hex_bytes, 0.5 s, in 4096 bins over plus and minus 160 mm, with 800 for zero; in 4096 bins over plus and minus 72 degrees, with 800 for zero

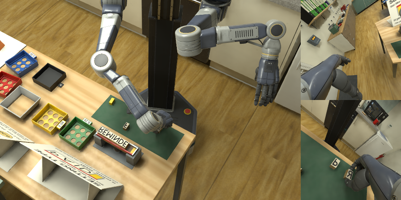R 52 1385 861, 0 100 0, 53 0 85, 14, tips 15 26 124, 16 66 125, 6 44 72, -10 40 64, -21 39 58. L 415 1108 858, 0 100 0, 13 0 99, 96, tips 15 12 123, 21 -106 124, 4 -106 125, -13 -107 122, -28 -104 102. Base. Camera 1408, 1 81 59, 100 -1 0

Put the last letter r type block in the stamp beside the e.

7FB7F46A37FF80280DFFB7FE8217ED8057E57F98018037C68028027CB8018017DC800800800800800800000800800800800800800800800800800800800800800800800800800
